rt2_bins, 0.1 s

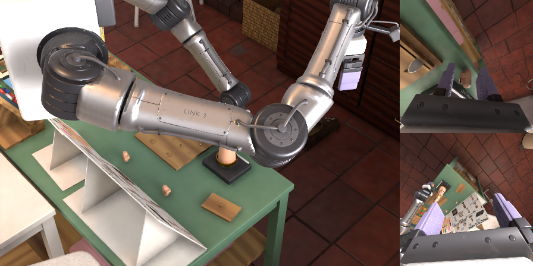R 590 -122 560, 0 0 -100, 0 -100 0, 94. L 439 237 25, 0 0 -100, 98 -18 0, 42. Camera 157 -1083 1350, 9 71 -69, 99 -14 -2

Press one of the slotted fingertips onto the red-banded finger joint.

0 128 128 128 128 128 128 0 128 128 128 128 128 128 249
